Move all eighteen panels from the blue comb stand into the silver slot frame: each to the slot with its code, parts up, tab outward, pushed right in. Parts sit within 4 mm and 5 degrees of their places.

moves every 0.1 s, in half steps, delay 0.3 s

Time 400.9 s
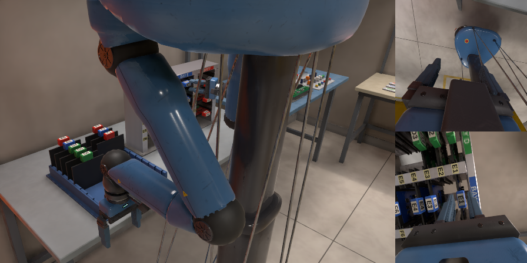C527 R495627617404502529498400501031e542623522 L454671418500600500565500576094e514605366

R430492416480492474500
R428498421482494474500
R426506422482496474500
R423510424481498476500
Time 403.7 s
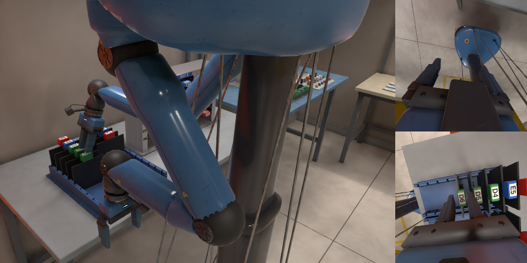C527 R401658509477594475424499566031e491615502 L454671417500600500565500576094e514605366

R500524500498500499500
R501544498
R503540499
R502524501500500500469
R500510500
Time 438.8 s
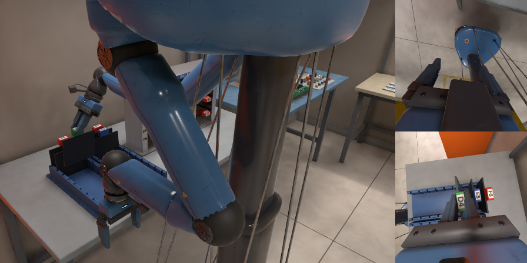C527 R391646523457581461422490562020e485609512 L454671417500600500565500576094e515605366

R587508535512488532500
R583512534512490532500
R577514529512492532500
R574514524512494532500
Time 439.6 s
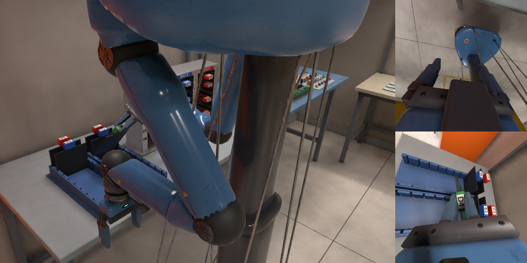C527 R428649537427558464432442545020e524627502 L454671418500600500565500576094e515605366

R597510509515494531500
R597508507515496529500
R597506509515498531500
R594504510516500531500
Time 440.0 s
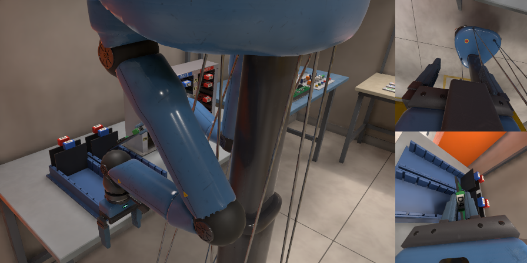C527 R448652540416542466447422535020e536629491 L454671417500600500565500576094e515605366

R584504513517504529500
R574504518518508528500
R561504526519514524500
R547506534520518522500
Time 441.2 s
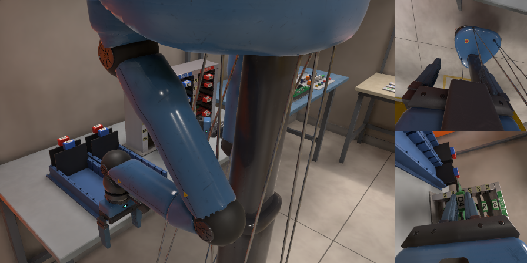C527 R487657562400501507499400503020e537629483 L454671418500600500565500576094e515605366

hold
hold
R500498500499500502500
hold
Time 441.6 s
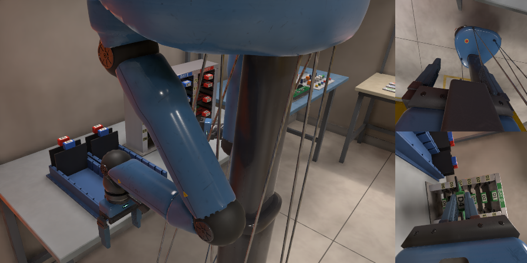C527 R488658568401500515500400499020e537629484 L454671417500600500565500576094e515605366

R497498501
R485498512
R470498525
R453498543
R437500556
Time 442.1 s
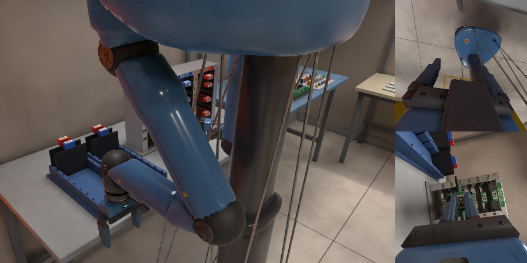C527 R488658568401500515500400500020e537629485 L454671417500600500565500576094e515605366

R428500565
R425498567
R438498554
R457498538
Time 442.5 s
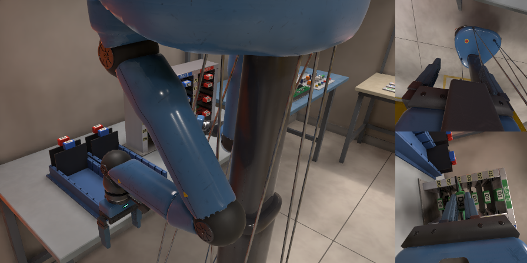C527 R479658575401500515500400500020e537629493 L454671417500600500565500576094e515605366

R476498521
R488498510500500500515
R497498503500500500511
R502498501
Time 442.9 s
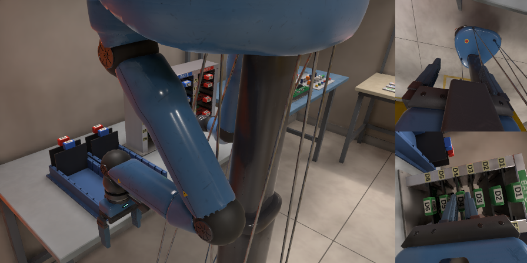C527 R464658588401500515500400500020e534628507 L454671418500600500565500576094e515605366

hold
hold
hold
hold
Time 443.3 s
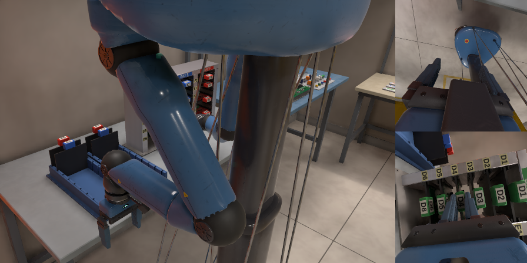C527 R462658590401500515500400500028e534627508 L454671417500600500565500576094e515605366

hold
hold
R523500478
R542498460501500498500
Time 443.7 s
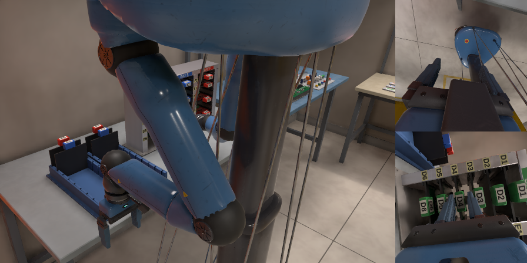C527 R462658590401500515500400500031e534627508 L454671417500600500565500576094e514605366

R531490456494498487500
R509480457488496474500
R494476462484496469500
R483476464484496469500
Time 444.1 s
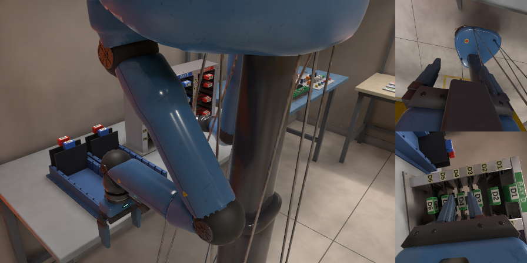C527 R468658584401502515498400501031e535628503 L454671418500600500565500576094e514605366

R472476466484498469500
R463478466484498469500
R455478465484498469500
R450476463484498469500
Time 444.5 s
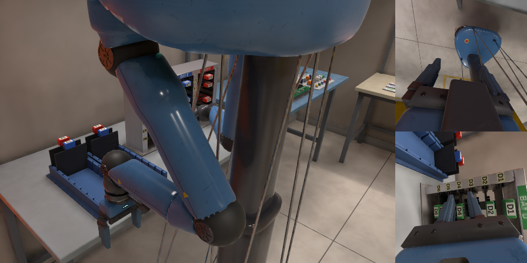C527 R466653576404527511474404512031e537629492 L454671417500600500565500576094e514605366

R442478460484500469500
R434480457484502467500
R431484454484504467500
R431486456486506467500
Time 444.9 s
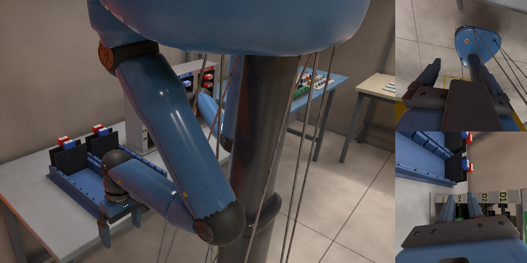C527 R456648567414551505451416523031e537629491 L454671417500600500565500576094e514605366

R433494461488508468500
R436500466488510468500
R438510478485512469500
R439516493485512469500
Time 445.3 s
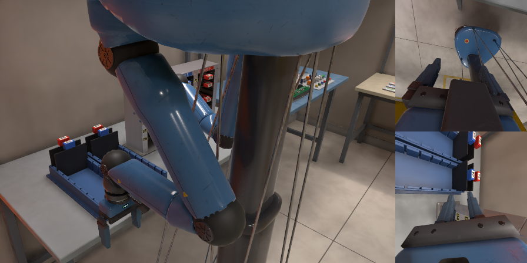C527 R442645559428569502435431532031e531629497 L454671417500600500565500576094e514605366

R439520506484510469500
R437522516483510471500
R436520524483512471500
R437520526483514471500
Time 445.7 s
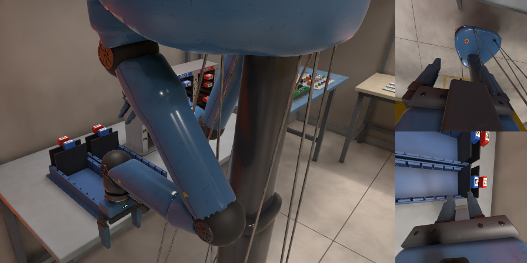C527 R427647554450586499423455545031e517625506 L454671417500600500565500576094e514605366

R439522523484514473500
R445524517483514475500
R459524507488512479500
R475522499493510483500
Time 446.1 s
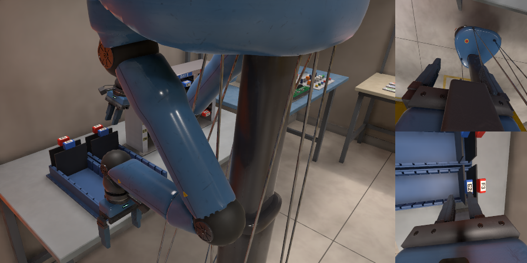C527 R412653559470595491420481557031e496614517 L454671418500600500565500576094e514605366

R487516495495506490500
R494508498498504495500
hold
R500500500
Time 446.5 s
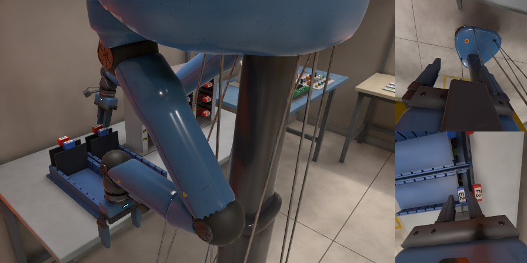C527 R405658560484598485424497564031e481600525 L454671418500600500565500576094e514605366

hold
hold
R500524500
R503546499
R503540499
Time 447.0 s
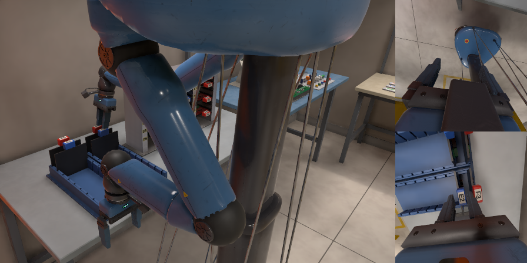C527 R404659560486598485425500566031e479598525 L454671417500600500565500576094e515605366

R500522500500500500469
R499510502
R500504500
hold
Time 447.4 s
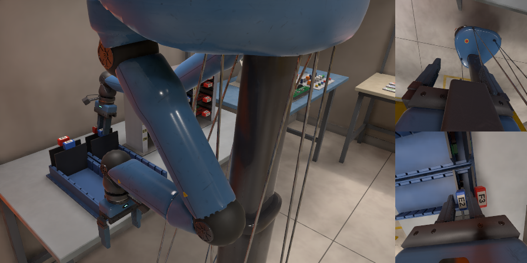C527 R404666559486598484425500566031e479597526 L454671417500600500565500576094e515605366

hold
R500500500
hold
hold
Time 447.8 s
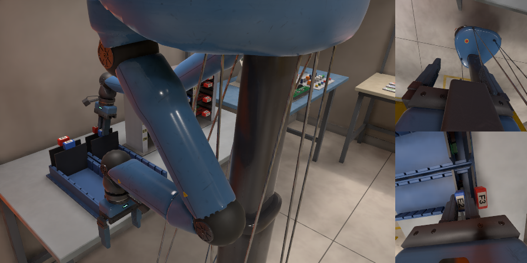C527 R404667559486598484425500566020e478597526 L454671417500600500565500576094e514605366

hold
R500474500
R500444500
R500416500
R505408498
R523436489504498508500
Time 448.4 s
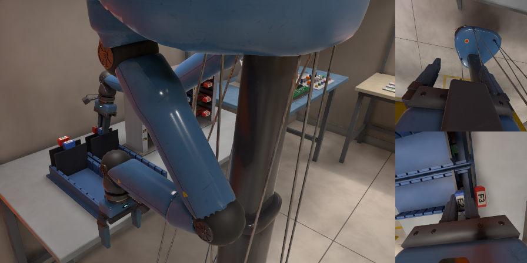C527 R404663559486598484425500566020e479597526 L454671418500600500565500576094e515605366

R548472479507496517500
R571486472508496520500
R585484469508496520500
R594486470505496521500
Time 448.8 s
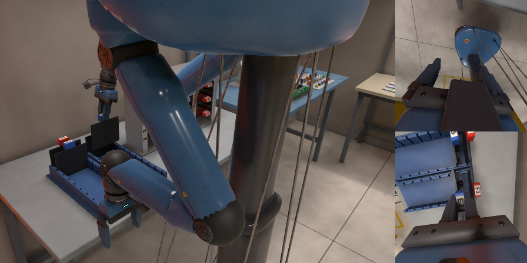C527 R407648558482597487424495565020e482601524 L454671417500600500565500576094e514605366

R599488474505496521500
R602490483505496521500
R603494490505496523500
R603498498504498525500
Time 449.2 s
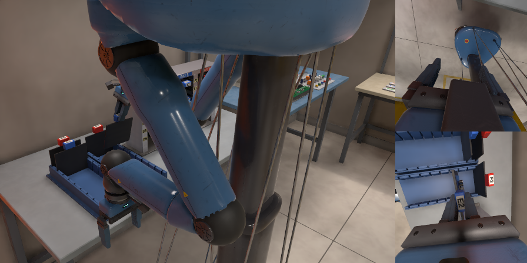C527 R424645553468594491424481563020e502618514 L454671418500600500565500576094e515605366

R602502507504498525500
R603504515506498525500
R600506523510500525500
R597504531512500526500
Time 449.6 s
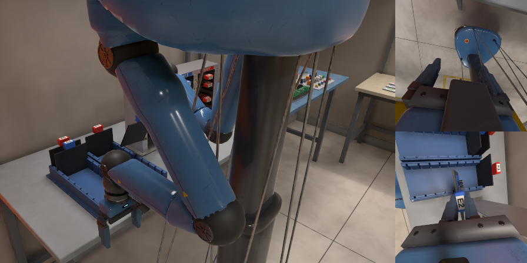C527 R449644551450586494429463560020e524627502 L454671417500600500565500576094e515605366

R598502535516502527500
R596496541520504526500
R593490544523504525500
R586484545525506524500
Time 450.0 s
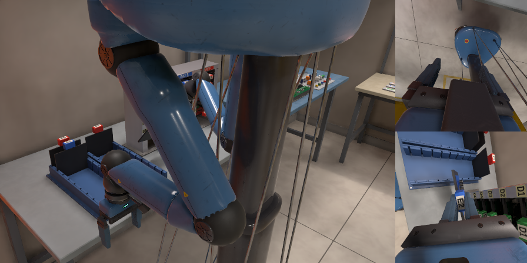C527 R471644557433574499438445556020e537630489 L454671417500600500565500576094e515605366

R581482548528508523500
R574478550528510523500
R567474550528510523500
R562476552529510521500
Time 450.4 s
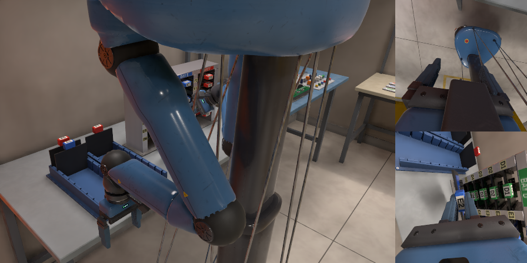C527 R491642566420558514453424546020e538629481 L454671417500600500565500576094e515605366

R557478554529512521500
R552480557528512523500
R545486559528510523500
R535494563528510523500
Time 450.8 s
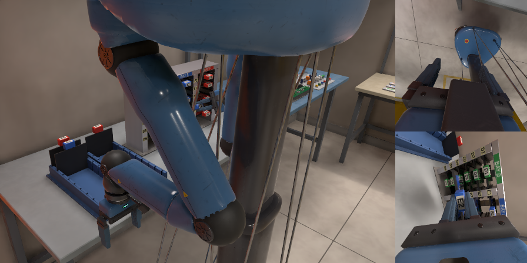C527 R506637578413539531470409530020e536629483 L454671417500600500565500576094e515605366

R524502568528510523500
R510510561523508519500
R499514551516506514500
R494512536511504510500
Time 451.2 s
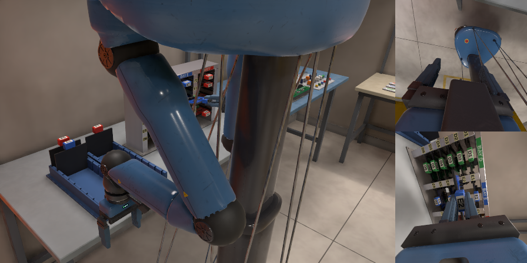C527 R515634591411514544490401511020e538629490 L454671417500600500565500576094e515605366

R495508520506502506500
R498504506
hold
R500498500
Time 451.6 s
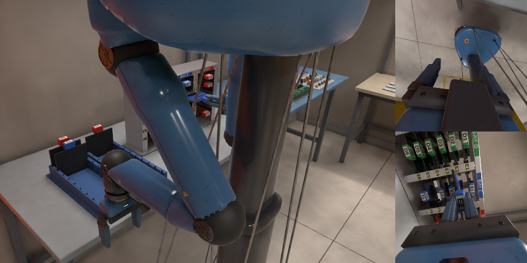C527 R515637601412500548500400500020e541629498 L454671418500600500565500576094e515605366

hold
R500498500502500501500
hold
R494498504
R482498515
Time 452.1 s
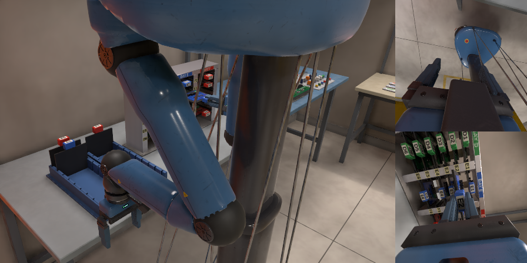C527 R515637602412499548500400500020e541629499 L454671417500600500565500576094e515605366

R464498530
R445498546
R432498559
R426498565
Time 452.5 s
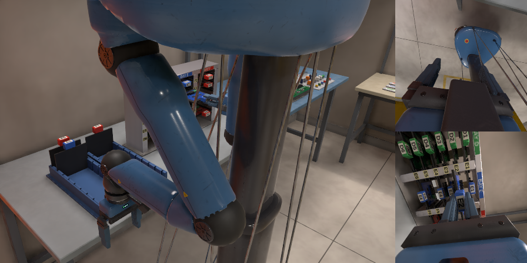C527 R512637605412499548501400499020e541629500 L454671417500600500565500576094e515605366

R429498562
R444498550502502501500
R463498533
R481498519
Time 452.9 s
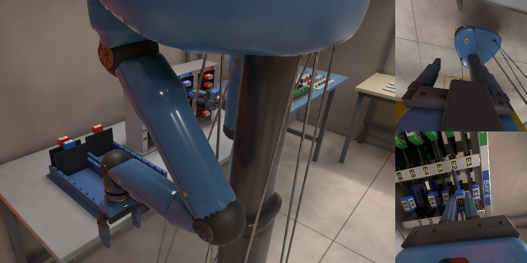C527 R497637618412499548501400499020e540627509 L454671418500600500565500576094e515605366

R491498507500500500514
R500498500500500500511
hold
hold
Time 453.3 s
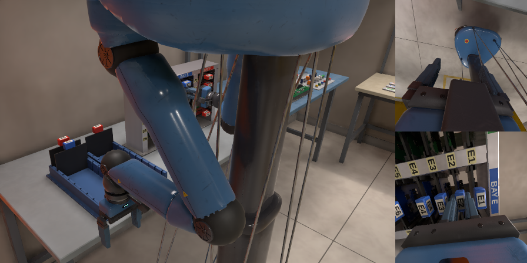C527 R489637624413499549501400499020e538625516 L454671418500600500565500576094e514605366

hold
hold
hold
hold
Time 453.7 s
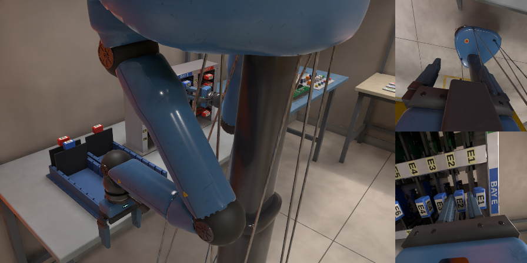C527 R489637624413499549500400499031e538625517 L454671418500600500565500576094e515605366

R523500478
R540500455498500499500
R517502434489502490500
R483504417480504478500
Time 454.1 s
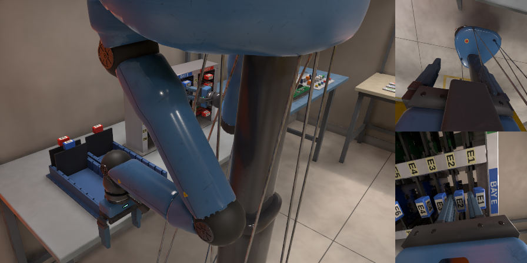C527 R490637624413499549501400499031e538625517 L454671417500600500565500576094e514605366

R460502409477502475500
R451496410477500475500
R443494416480498474500
R438494418480494474500
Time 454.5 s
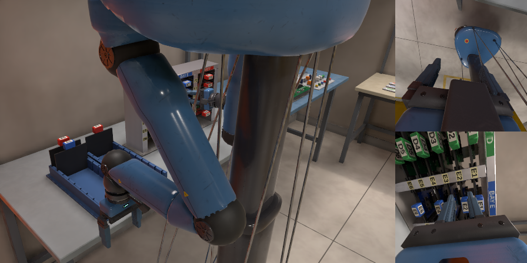C527 R491638608414514550490401510031e538629501 L454671418500600500565500576094e514605366

R437496422478492473500
R435496426477492475500
R432496429477490475500
R431496431475490474500
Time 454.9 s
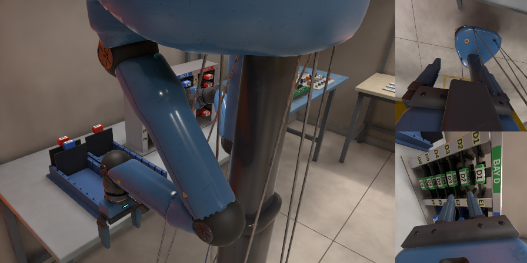C527 R479637589419539544469408525031e538629486 L454671417500600500565500576094e514605366

R429496432475490474500
R429498432475492474500
R428498429475492476500
R426498427475492476500
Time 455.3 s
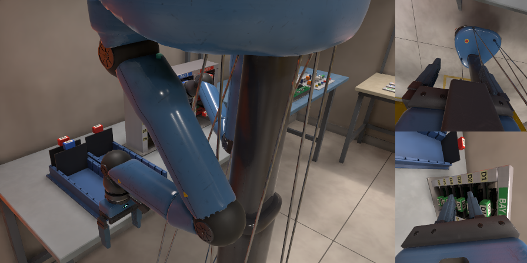C527 R464636573427561530450422537031e538629487 L454671417500600500565500576094e514605366

R428502423475492476500
R430506422476494477500
R432510423478496477500
R433516421480496478500
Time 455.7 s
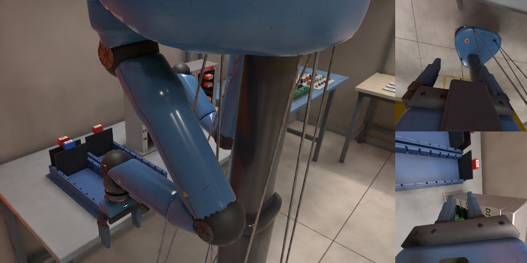C527 R448636557439578514434441547031e531629495 L454671417500600500565500576094e514605366

R435520421482498479500
R436524424486500480500
R435528426487502483500
R435530428489502483500
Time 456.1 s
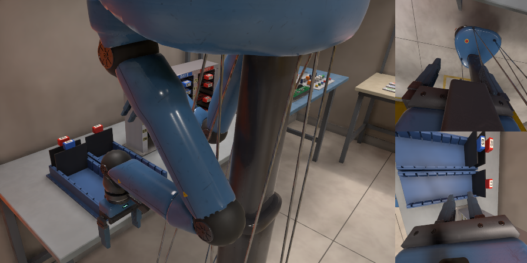C527 R435638541452588501425459552031e519627501 L454671417500600500565500576094e514605366

R431530431489504483500
R431532433491506484500
R431532433492506487500
R431532431492506487500
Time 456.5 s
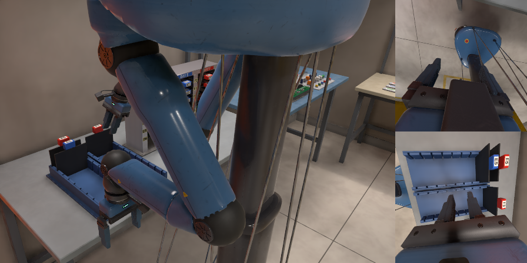C527 R418646522468594492421478557031e507623501 L454671417500600500565500576094e514605366

R434530430492506487500
R438526431492508487500
R451520442495506490500
R466512458496504492500
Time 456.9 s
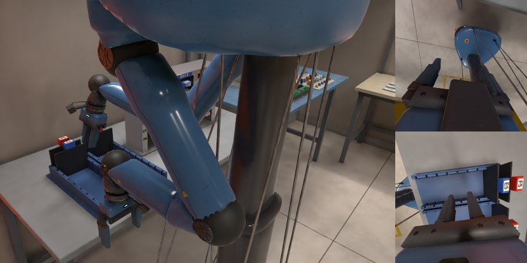C527 R403653507479597487422491562031e493617499 L454671417500600500565500576094e514605366

R485506478
hold
hold
hold
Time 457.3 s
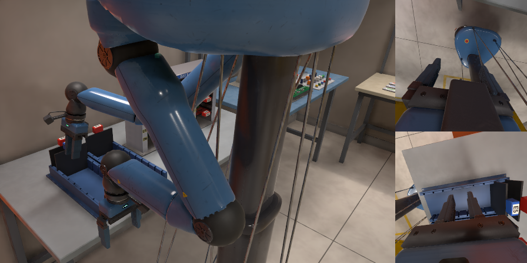C527 R394657495487598485424500565031e481610495 L454671417500600500565500576094e514605366

hold
hold
R497500501
R497500501
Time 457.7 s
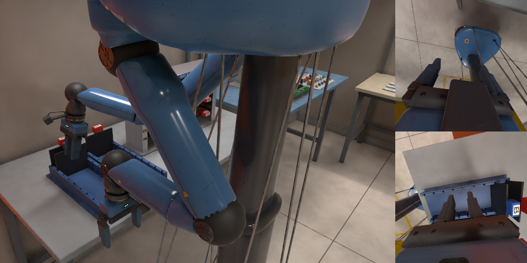C527 R394657495486598485424500565031e481609495 L454671418500600500565500576094e515605366

hold
hold
hold
B504498500
B511495500
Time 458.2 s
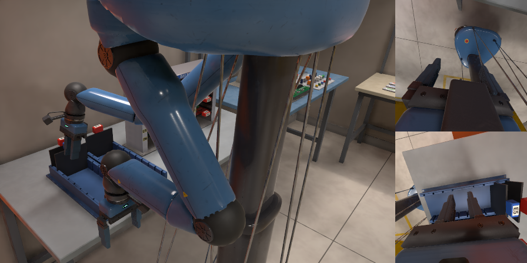C527 R393657495486598485424500565031e480609495 L454671417500600500565500576094e515605366

B519492500
B526489500
B531486501
B534484501
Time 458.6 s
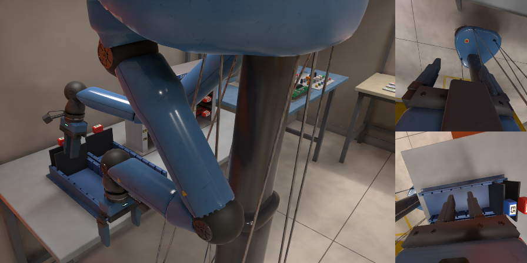C527 R392657497486598485424499565031e479609497 L453671420500600500565500576094e514605368

B536484500
B535484500
B533485500
B529486500
